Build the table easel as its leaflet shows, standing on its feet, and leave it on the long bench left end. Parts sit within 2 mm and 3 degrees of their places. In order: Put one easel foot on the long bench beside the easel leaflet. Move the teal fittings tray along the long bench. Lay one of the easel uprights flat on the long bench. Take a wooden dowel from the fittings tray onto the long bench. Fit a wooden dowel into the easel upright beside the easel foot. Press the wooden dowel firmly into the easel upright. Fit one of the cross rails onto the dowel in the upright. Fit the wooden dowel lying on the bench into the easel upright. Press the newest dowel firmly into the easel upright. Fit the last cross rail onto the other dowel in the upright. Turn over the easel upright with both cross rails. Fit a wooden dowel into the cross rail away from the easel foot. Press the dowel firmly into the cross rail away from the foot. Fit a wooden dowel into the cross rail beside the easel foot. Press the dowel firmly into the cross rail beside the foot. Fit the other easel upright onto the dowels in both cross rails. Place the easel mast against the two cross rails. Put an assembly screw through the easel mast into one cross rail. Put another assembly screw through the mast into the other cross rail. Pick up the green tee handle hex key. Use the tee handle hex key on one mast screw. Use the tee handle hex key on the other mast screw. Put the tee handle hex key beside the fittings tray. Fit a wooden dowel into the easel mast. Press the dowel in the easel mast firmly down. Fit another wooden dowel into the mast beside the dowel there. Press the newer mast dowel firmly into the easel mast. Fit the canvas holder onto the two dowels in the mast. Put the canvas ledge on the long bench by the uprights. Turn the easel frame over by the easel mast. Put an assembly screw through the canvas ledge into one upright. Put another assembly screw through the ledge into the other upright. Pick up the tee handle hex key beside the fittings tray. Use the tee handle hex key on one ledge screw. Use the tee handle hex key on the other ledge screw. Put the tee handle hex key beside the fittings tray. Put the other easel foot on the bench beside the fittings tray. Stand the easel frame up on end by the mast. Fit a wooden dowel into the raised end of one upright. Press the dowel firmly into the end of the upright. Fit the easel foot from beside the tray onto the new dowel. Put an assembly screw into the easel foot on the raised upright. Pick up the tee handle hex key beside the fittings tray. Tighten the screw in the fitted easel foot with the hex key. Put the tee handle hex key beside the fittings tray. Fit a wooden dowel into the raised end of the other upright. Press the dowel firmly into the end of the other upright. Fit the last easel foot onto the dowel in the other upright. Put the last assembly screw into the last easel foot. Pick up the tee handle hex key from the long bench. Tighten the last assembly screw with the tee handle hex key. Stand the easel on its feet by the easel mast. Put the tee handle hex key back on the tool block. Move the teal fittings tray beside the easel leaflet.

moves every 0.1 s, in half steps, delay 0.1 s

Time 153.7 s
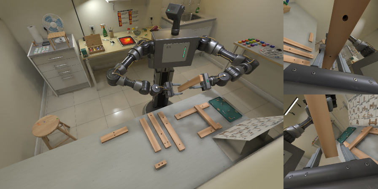C546 R573672427596518521509551415060e447642430 L578649415402519501491449586039e698640454

R500500502500500500460
R500500500500500500460
R500500500500500500490
R500500500500500500490
R500500500502500500490
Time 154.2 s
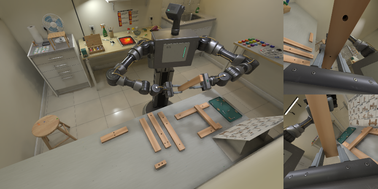C546 R573672428596518522510550414040e446642430 L578649415402519500490449586039e698640454

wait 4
L500498502500500500523
hold
hold
hold
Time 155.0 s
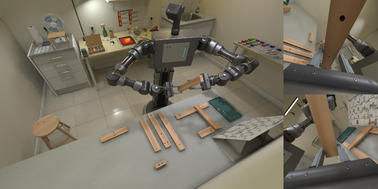C546 R573672427596518522509551415040e447642430 L578649415402519500490449586062e698640454

L508500499
L520496500
R502506498499504506500 L540492501
R505520493501508514500 L567488502498500498500
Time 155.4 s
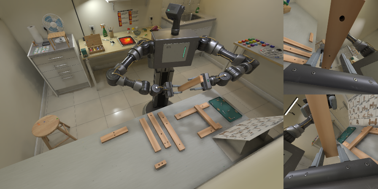C546 R573672427596518522510551415040e447642430 L580649415402519500490449586062e699640455

R511538486505514527500e520474481 L582496505498498489500
R512556480509520542500e529464473 L585508511496494477500
R512564476509524550500e547458464 L578528520494490464500
R510566475509526552500e558456460 L571540523490488454500
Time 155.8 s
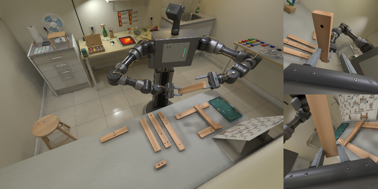C546 R575679425593534514493555417040e450638427 L595648416404526498485451586062e707634464

R510566475509526552500 L569548522489488447500
R509568475509526552500 L571550523489486445500
R509568475507526552500 L575548524489486445500
R508566477507524552500 L577546524489486445500
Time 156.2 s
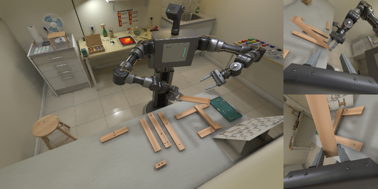C546 R577693420576565503458552425040e464629418 L609657420418556487463466587062e713624472

R508564477509524552500 L579546526489486445500
R506566479509526552500 L576546528489486445500
R505566481509526554500e645470483 L574544527491486448500e491460494
R505564481509526554500e650480492 L567538524491486450500e485458483
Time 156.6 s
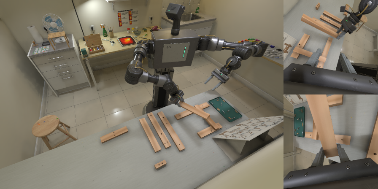C546 R579708415544590497427533441040e495621411 L626667426449582474445493583062e714615475

R507560483507524550500e644494503 L554530518493490460500e483464481
R505560485508522546500 L536520513495492473500e485474483
R502558488507518540500 L517510505499496486500e490482488
R501560492503514527500 L506504503
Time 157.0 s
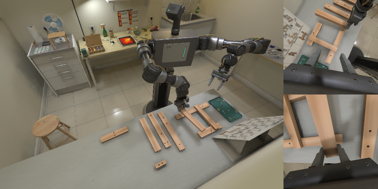C546 R580719412514599499412512454040e516621412 L635672429471590467440509579062e712610473

R500554498501508516500 L500500500500500498500
R498542500
R498524500
hold
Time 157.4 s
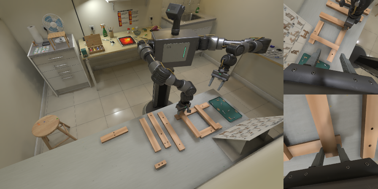C546 R580730411499600501408500460040e528628414 L636673429473591467439511579062e712609472

hold
hold
hold
hold
R500498500 L500500502
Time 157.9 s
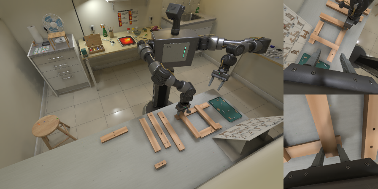C546 R580731411500600500408500460040e528629414 L636673429473591467440511579062e712609472

R502496500 L499500504
hold
hold
hold
R498500500
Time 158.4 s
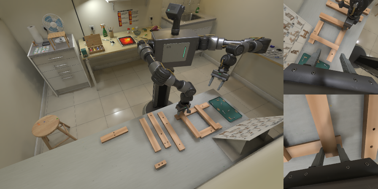C546 R580731411500600500408500460040e528628414 L636673430473591467439511579062e712609472

R498502500
R498504500498502500500
R498506500
R498508500
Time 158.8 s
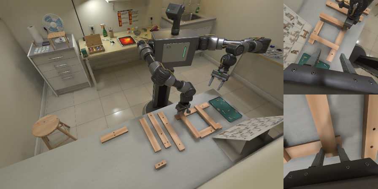C546 R580732411500600500408500461040e528629414 L636673430473591467439511579062e712609472

R498510500
R498512500
R500514500
R498518500498500500500
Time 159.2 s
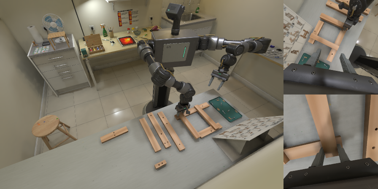C546 R579734411500600500408500461040e528631415 L636673430473591467439511579062e712609472

R498522498
R498526498
R498526498
R498524498
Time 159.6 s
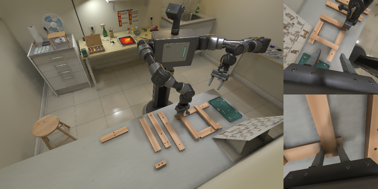C546 R579736411500600500408500461040e529632415 L636673430473590467440511579062e712609472

R498524498
hold
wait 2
R500518498
R500512498
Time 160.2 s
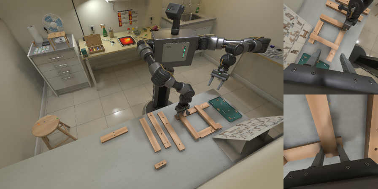C546 R579736411500600499408500461040e529632415 L636673431473590467440511579062e712609472

R500506498
R500500498
hold
hold
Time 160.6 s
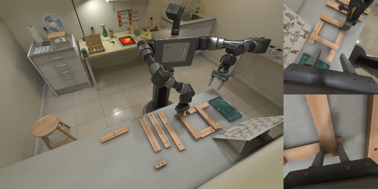C546 R580736410500600499408500460040e528632415 L636673430473591467440511579062e712609472

hold
hold
R498500500498500500520 L500500500500500500508
hold
hold
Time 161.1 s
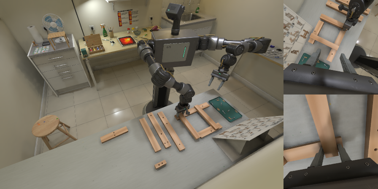C546 R579736410500600499408500460058e528632415 L636673430473591467439511579070e712609472

hold
R500492502 L494508499500502498500
R500482502 L489520496503502496500e483490479
R492466501 L477544494508504491500e468492452
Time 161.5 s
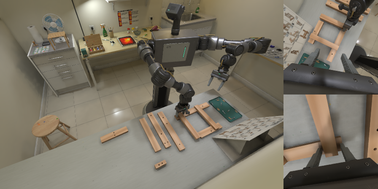C546 R579735410500600499408500460060e528632415 L636674430474591467440511579070e711609471

R480450498 L463568489512508488500e448506426
R452442496 L450590485517512483500e428522402
R420446492 L444602482518514481500e411520397
R398452490 L440606483518514481500e396532398
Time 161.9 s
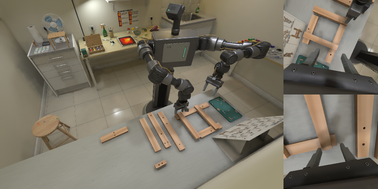C546 R573725410500600498408500460060e523625413 L628688427480595478446509584070e702610458

R386456492 L437608487518512481500e391546405
R396464494 L439606489518512481500e393560418
R418470495 L445600488518512481500e390562432
R448476495e448472505 L453596490515512484500e401562450
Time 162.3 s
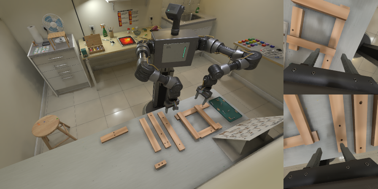C546 R553717408501600498408500460060e502616411 L616710424492599491455504589070e681619439

R474486495 L465596494512510488500e423566466
R491496496 L478586496507506493500e445556480
R498502500 L490570498503502496500e471550493
L498544498500500498500e486532498
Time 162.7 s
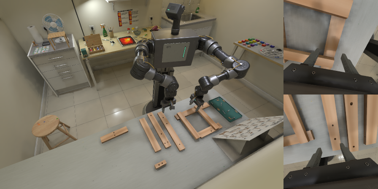C546 R547715407500600499408500460060e495613411 L610730423500600500460500592070e663633431

L500518498
hold
hold
hold
hold
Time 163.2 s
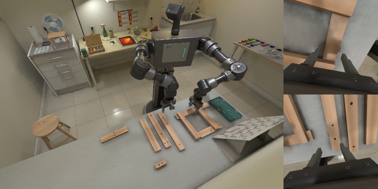C546 R547714407500600499408500460060e495613412 L610732422500600500460500592070e663635431

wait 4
L498512502
L497526504
L499538504500502500500
L501540504
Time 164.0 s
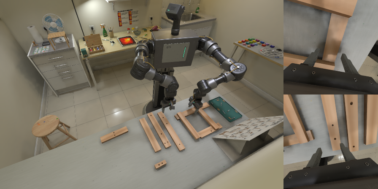C546 R547714407500600499408500460060e495613412 L609734423500600500460500592070e662637431

L499532504
L498520502
L498508500
hold
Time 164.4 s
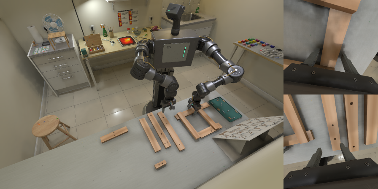C546 R547714407500600499408500460060e495613412 L609741423500600500461500592070e661642431

hold
hold
R500500500500500500508 L500500500500500500460
L500500500500500500460
L500500500500500500460
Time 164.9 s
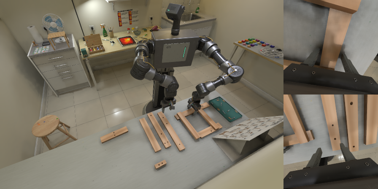C546 R547714407500600499408500460062e495613412 L609741423500600500461500592070e661642431

L500500500500500500460
L500500500500500500460
L500500502502500500490
R502496500503502496500 L500494502502500500490
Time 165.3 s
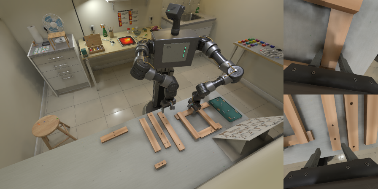C546 R547714407500600499408500460068e495613411 L609741423500600500461500592047e661642431

R505488497504502491500 L500486502500500500490
R511476494506504477500 L498468500502498502500
R518460491509506463500 L496450497502496502500
R522446488512506453500 L492436497507492505500
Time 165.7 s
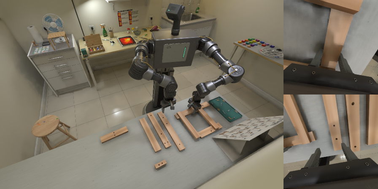C546 R549712406507600501408507462068e490613412 L609739423500600501460499592047e662640431

R523438486513508448500 L484436497515484509500
R525436486514508446500 L479438494522478514500
R527436486516508444500 L475440493527474517500
R527434483516508444500 L473440491529472519500
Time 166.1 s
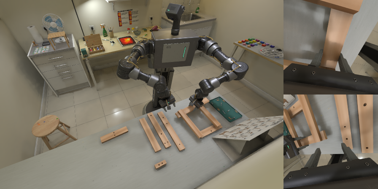C546 R554699404544589509416545470068e466617418 L606726423491599514450483585047e665633431

R526432480514508444500 L473440491527470521500
R526430482514508444500 L473442491525470521500
R524430482514508446500e450546528 L473442491524472523500
R524430482516508446500e461548526 L473442491524472525500
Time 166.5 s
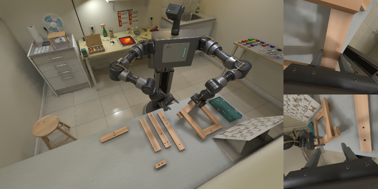C546 R559686400574565514438576480068e453626424 L601714421473592530438460568047e669632433

R524428480516508444500e467554527 L472442489522472526500
R522428480516508444500 L473442489520472526500
R522428482514510444500 L472442489519472528500
R517432483513508448500 L473444489517474527500
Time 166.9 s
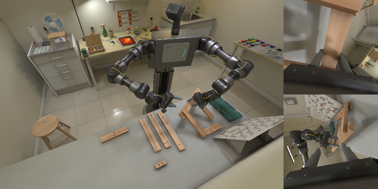C546 R563671395594532515469595492068e448637428 L595703419450579536436439546047e675634436

R515438486513508451500 L474444487517474529500
R510454490511506463500 L474444487515474529500
R507474495506504479500 L476444488513472529500
R506488499504502489500 L476442488511474528500
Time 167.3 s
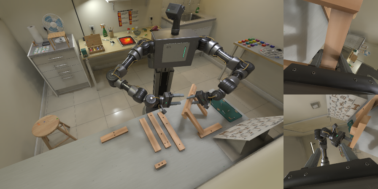C546 R565661393599503511497600500068e448647430 L589693417429562534443422526047e682640441

L478444486511474530500
R502498502500500498500 L476446486509474532500
L474446485509474532500
R500500502 L474444485507474532500
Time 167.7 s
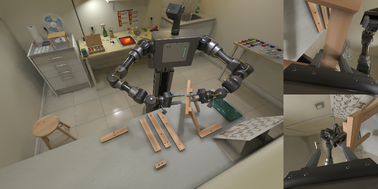C546 R566660392599500511500600501068e448648431 L585683414415546524456411512047e687647446

L476442486505474531500
L476444486503474531500
L478444486502476533500
L480444486500476533500
